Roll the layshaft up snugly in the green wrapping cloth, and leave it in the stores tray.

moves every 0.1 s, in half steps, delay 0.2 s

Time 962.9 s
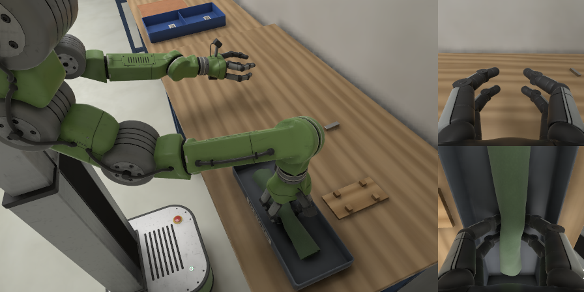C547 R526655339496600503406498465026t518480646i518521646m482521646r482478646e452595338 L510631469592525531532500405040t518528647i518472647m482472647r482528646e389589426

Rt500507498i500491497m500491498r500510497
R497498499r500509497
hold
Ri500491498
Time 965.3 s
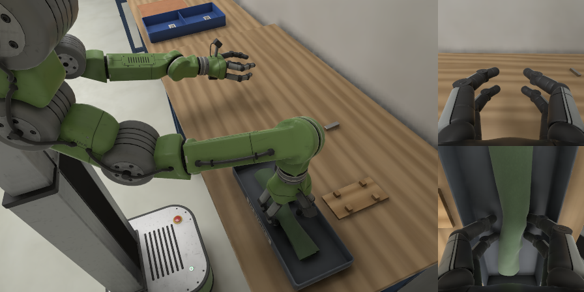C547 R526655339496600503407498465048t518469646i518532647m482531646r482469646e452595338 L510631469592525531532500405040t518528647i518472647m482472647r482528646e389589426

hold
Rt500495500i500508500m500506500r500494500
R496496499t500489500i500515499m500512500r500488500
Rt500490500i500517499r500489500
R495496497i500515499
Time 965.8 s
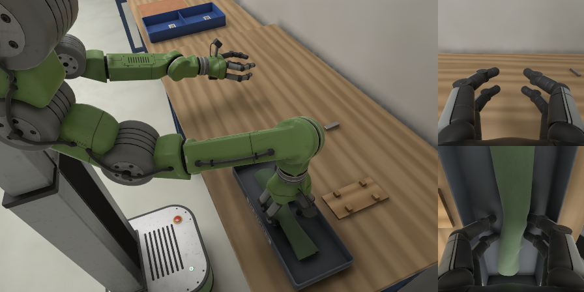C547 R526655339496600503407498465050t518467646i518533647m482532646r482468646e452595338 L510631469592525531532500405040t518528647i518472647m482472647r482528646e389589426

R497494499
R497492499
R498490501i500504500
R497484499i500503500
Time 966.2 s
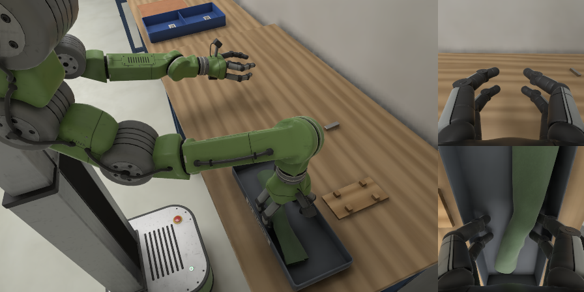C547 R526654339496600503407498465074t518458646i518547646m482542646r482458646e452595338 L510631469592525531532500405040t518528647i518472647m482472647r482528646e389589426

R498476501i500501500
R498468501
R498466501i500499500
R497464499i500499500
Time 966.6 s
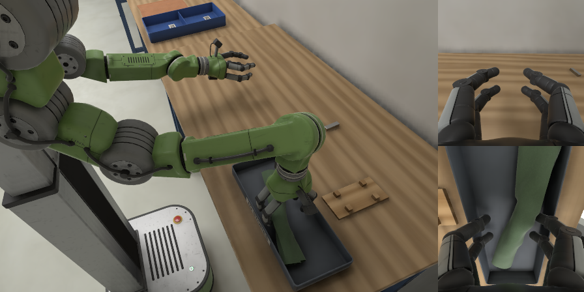C547 R526652339497600503407498465075t518458646i518548646m482542646r482458646e452594338 L510631469592525531532500405040t518528647i518472647m482472647r482528646e389589426

R498464494i500499500
R499464490i500499500
R502466487
R505466482i500499499
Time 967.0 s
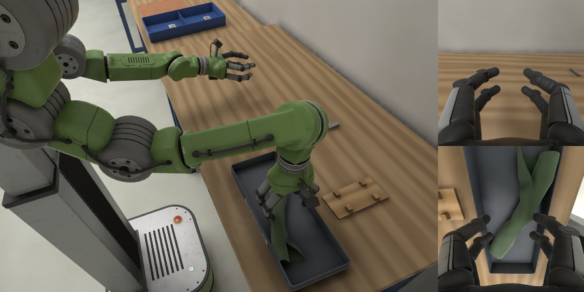C547 R526644338497600503406498465072t518458646i518545647m482542646r482458646e452591338 L510631469592525531532500405040t518528647i518472647m482472647r482528646e389589426

R506470479i500498500
R507472477
R507478481
R503486484
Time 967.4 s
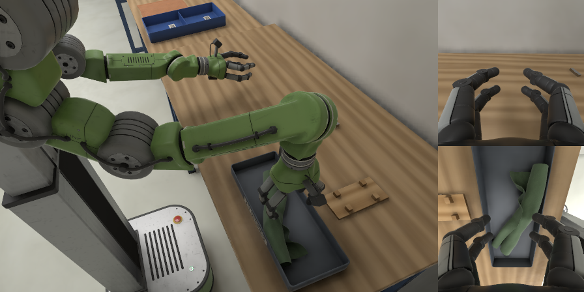C547 R527638335497600503406498465070t518458646i518544646m482542646r482458646e454589337 L510631469592525531532500405040t518528647i518472647m482472647r482528646e389589426

hold
hold
R498498501
hold
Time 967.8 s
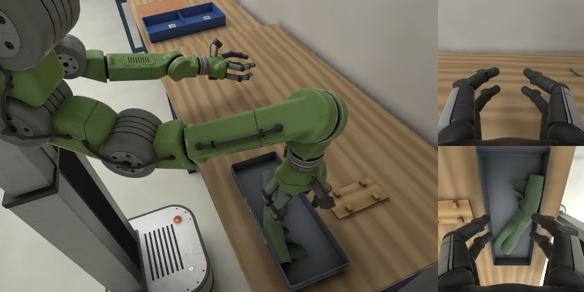C547 R528635332496600503406498465069t518458646i518543647m482542646r482458646e456587336 L510631469592525531532500405040t518528647i518472647m482472647r482528646e389589426

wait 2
R501496489t500494500i500505500m500506500r500494500
R503492478t500489500i500510500m500511500r500489500
R509488468
R511486461
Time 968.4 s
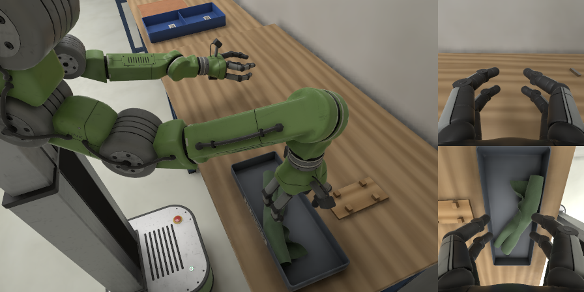C547 R529635330496600503406498465075t518454646i518545647m482546646r482454647e457586336 L510631469592525531532500405040t518528647i518472647m482472647r482528646e389589426

R510484459497500499500
R510482459
R509484462
R509484463
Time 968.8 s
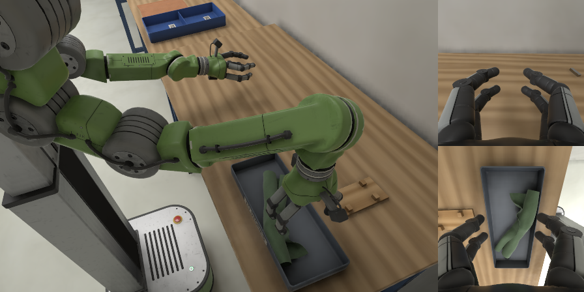C547 R531632323497600502407498465090t518447646i518552647m482553646r482447646e459585334 L510631469592525531532500405040t518528647i518472647m482472647r482528646e389589426

R509486468
R507488475
R502494487
hold
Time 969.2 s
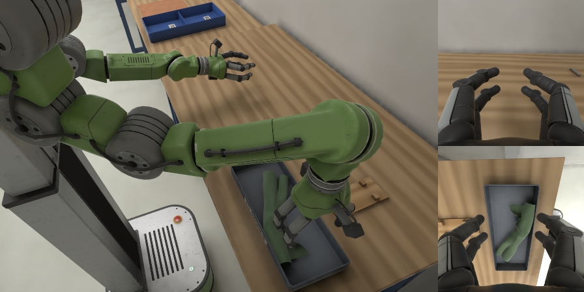C547 R533629315497600502406498465090t518447646i518553647m482553646r482447646e463582332 L510631468592525531532500405040t518528647i518472647m482472647r482528646e389589426

R497498499
hold
Rt500507500i500497500m500496500r500503500
R496500501500502500500t500513500i500492500m500491500r500509500
R496500501500506500500t500514500i500488500m500487500r500513500
R495500504500510500500t500507500i500488500m500487500r500512500
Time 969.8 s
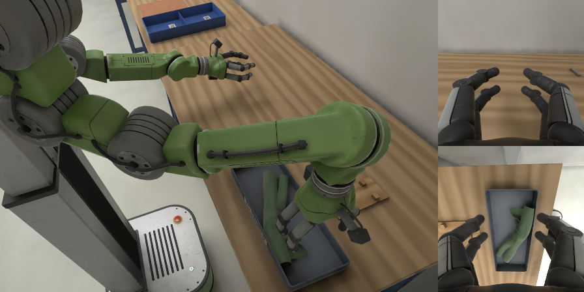C547 R534629314497600502406498465084t518451646i518551647m482551646r482449646e463582331 L510631469592525531532500405040t518528647i518472647m482472647r482528646e389589426

R494498508499514498500i500488500m500488500r500512500
R491498511499520498500t500502500i500489500m500494500r500510500
R490498514500524500500t500504500i500495500m500495500r500505500
R488500516500528500500t500505500i500496500m500496500r500504500
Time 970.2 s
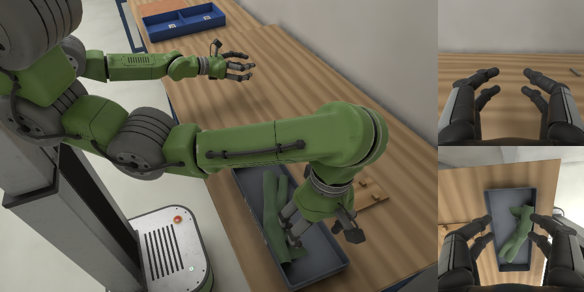C547 R533629315497600502404498471061t518461646i518538647m482537646r482462646e463583332 L510631468592525531532500405040t518528647i518472647m482472647r482528646e389589426

R487500519500532500500t500505500
R486502517500534500500t500501500i500499500m500500501r500501500
R486502515502534499500t500506499i500491498m500491498r500509498
R486502517502534499500t500502500i500499500m500499500r500501500
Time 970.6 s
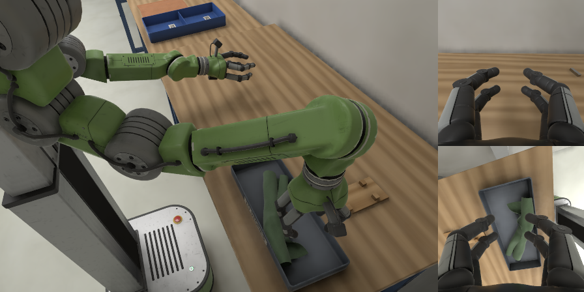C547 R532629318498600502400498491050t518466646i518532647m482532646r482468647e461584333 L510631469592525531532500405040t518528647i518472647m482472647r482528646e389589426

R489502518500534500500t500505499i500494499m500494499r500506499
R488502516500534500500t500499501i500504501m500503501r500496501
R486502515500536500500
R486504515501536502500
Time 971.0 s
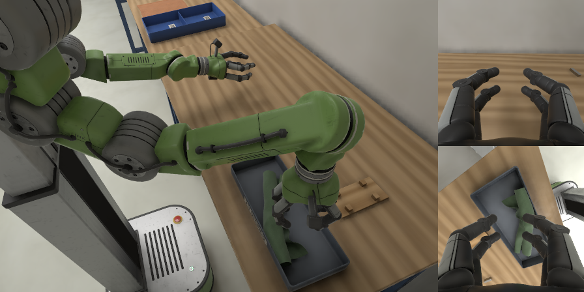C547 R530630323499600503401499516042t518470646i518528646m482528646r482472646e458587334 L510631469592525531532500405040t518528647i518472647m482472647r482528646e389589426

R488506516503534501500
R488504516502534499500
R488504516500534500500
R488504514500534500500
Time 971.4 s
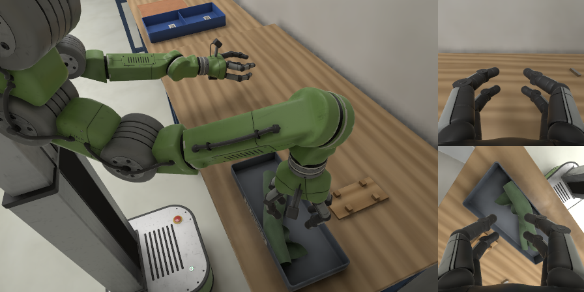C547 R528631326499600504409498541046t518469647i518531647m482530647r482469647e456589335 L510631469592525531532500405040t518528647i518472647m482472647r482528646e389589426

R488506514500534500500
R488506514500534500500
R490506514500534500500
R490506514500536500500
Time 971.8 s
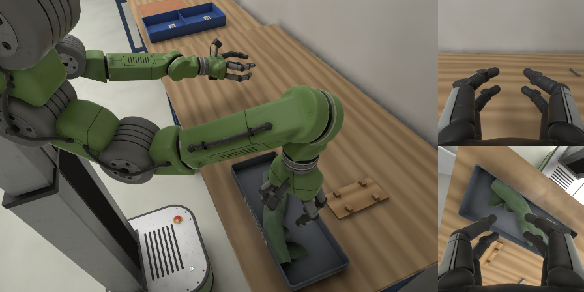C547 R527632330501600504422498563046t518469647i518531647m482530647r482469647e454591336 L510631469592525531532500405040t518528647i518472647m482472647r482528646e389589426

R490506514500536500500
R489506512502534499500
R489508512502534499500
R490512514500534500500
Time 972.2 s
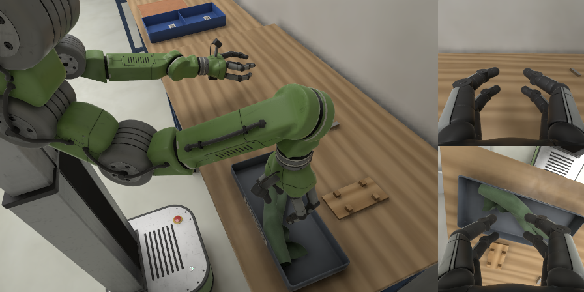C547 R525633333502600503441499581046t518469647i518531647m482530647r482469647e452594337 L510631469592525531532500405040t518528647i518472647m482472647r482528646e389589426

R492512513500534500500
R491512511500534500500
R490514509500534500500e492508502
R490516509500534500500e490506501
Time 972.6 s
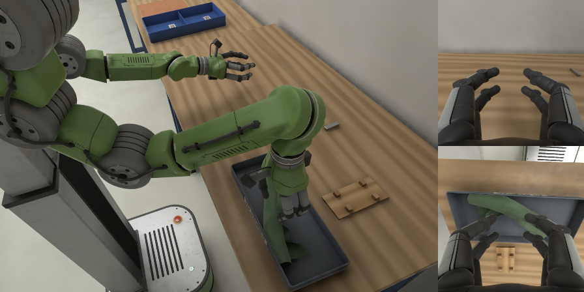C547 R524636336503600503463498593046t518469647i518531647m482530647r482469647e451597337 L510631469592525531532500405040t518528647i518472647m482472647r482528646e389589426

R491516511502534499500
R490512509502530499500
R492510507500526500500
R494510506500522500500
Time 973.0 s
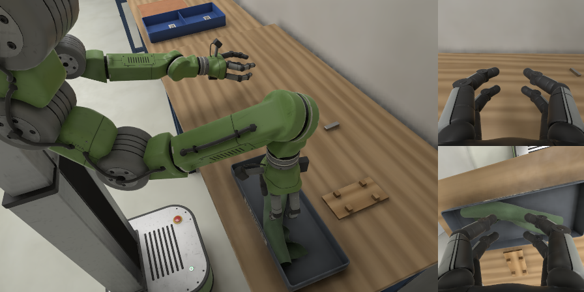C547 R524639338503600502488498599046t518469647i518531647m482530647r482469647e449599338 L510631469592525531532500405040t518528647i518472647m482472647r482528646e389589426

R495508506500516500500
R497504503500510500500
R496502501500506500500
hold
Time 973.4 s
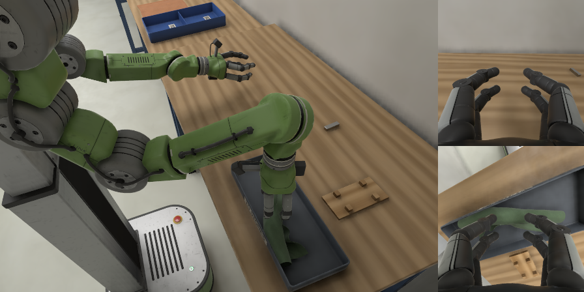C547 R523641339504600502504498600046t518469647i518531647m482530647r482469647e448601338 L510631469592525531532500405040t518528647i518472647m482472647r482528646e389589426

hold
R497498499
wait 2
R498502501
R498506501
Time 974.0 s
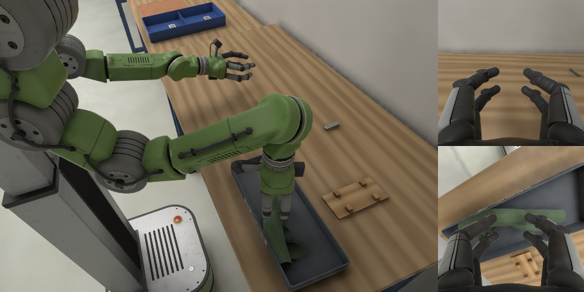C547 R523642339504600502507498600046t518469647i518531647m482530647r482469647e447601338 L510631469592525531532500405040t518528647i518472647m482472647r482528646e389589426

R498510501
R498514501
R499514503
R498514501
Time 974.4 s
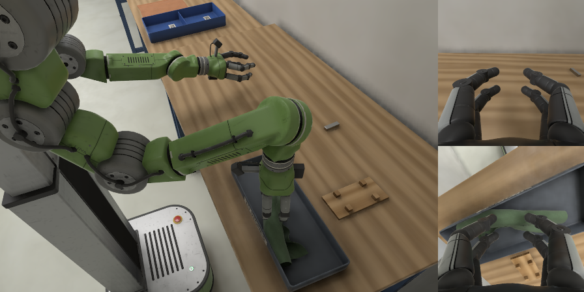C547 R523644339503600502507498600046t518469647i518531647m482530647r482469647e447602338 L510631469592525531532500405040t518528647i518472647m482472647r482528646e389589426

R498514501
R496516501
R498514501
R498514501502502499500
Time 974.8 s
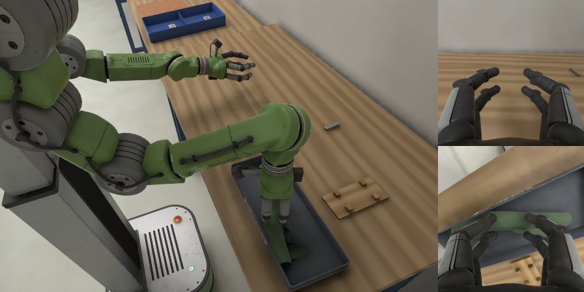C547 R523647340503600502507498600046t518469647i518531647m482530647r482469647e447603338 L510631469592525531532500405040t518528647i518472647m482472647r482528646e389589426

R498510501
R497508499
hold
hold
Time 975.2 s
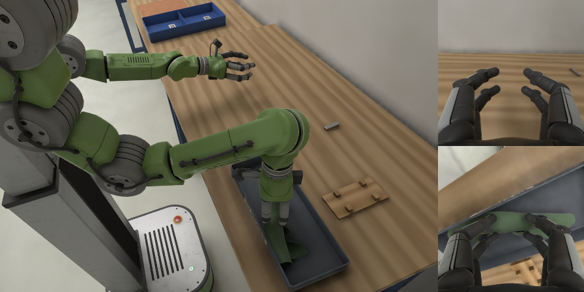C547 R523649340504600502508498600046t518469647i518531647m482530647r482469646e446604338 L510631469592525531532500405040t518528647i518472647m482472647r482528646e389589426

hold
hold
R496506501501498502500r500499502
Rr500498502
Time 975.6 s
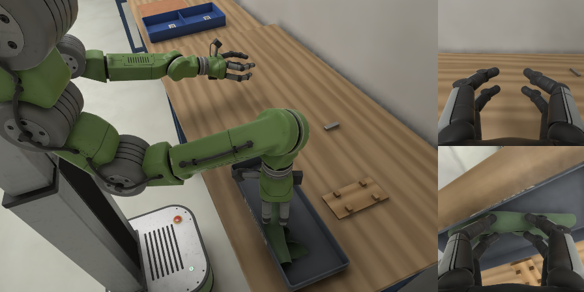C547 R523649340504600502507498600046t518469647i518531647m482530647r482470646e446604338 L510631469592525531532500405040t518528647i518472647m482472647r482528646e389589426

R496506499503496501500
R496506499503494501500
R496506499503492501500
R496506499501490502500
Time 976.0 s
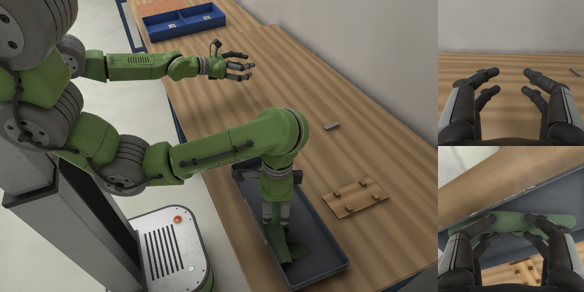C547 R523649340505600502504498600046t518469647i518531647m482530647r482470646e446604338 L510631469592525531532500405040t518528647i518472647m482472647r482528646e389589426

R496504499501490502500r500498501
R496504499501490502500
R495504497503488501500m500501500r500498501
R495504497501488502500
